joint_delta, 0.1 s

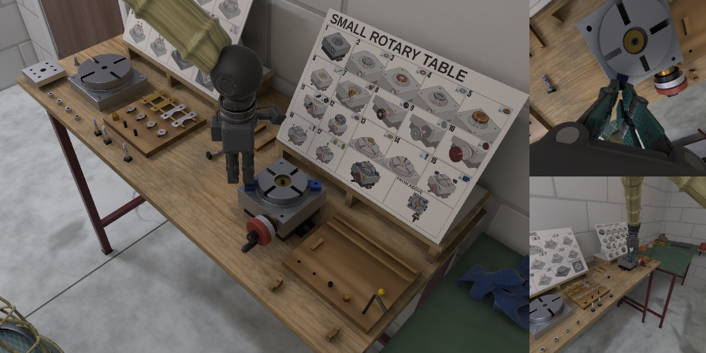R joints 128 -13 -45 109 -122 51 -19, 658 -477 979, 0 1 -100, -76 -65 -1, 9. Torso joints 655. Base. Camera 181 -946 1650, 53 45 -71, 65 -76 0

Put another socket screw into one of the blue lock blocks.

R499500501501502498499491
